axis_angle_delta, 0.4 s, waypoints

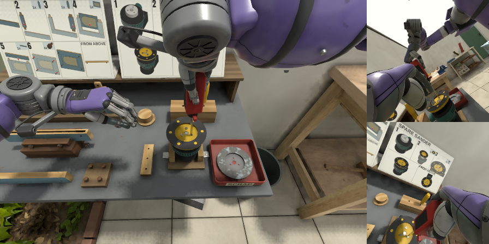R 439 -16 313, 3 3 -100, 97 -26 2, 33, tips -3 23 121, 22 67 125, 6 75 126, -12 66 122. L 407 140 236, 1 -64 -77, -1 77 -64, 11, tips 15 -34 124, 24 -59 125, 6 -59 125, -10 -41 66. Base. Head 0 50. Camera 138 0 563, 64 0 -77, 0 -100 0

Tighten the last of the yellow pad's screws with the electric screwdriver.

right position: -0.1 0.0 -0.5; rotation: 0.00 0.00 -1.00 0.5; gripper: 1.8; thumb: 1.7 4.0 -1.5; index: -0.2 -2.1 -0.7; middle: -0.2 -1.7 -0.5; ring: 0.0 0.1 0.0
left position: 0.0 0.0 0.0; thumb: 0.0 0.0 0.0; index: 0.0 0.0 0.0; ring: 0.0 0.0 0.0
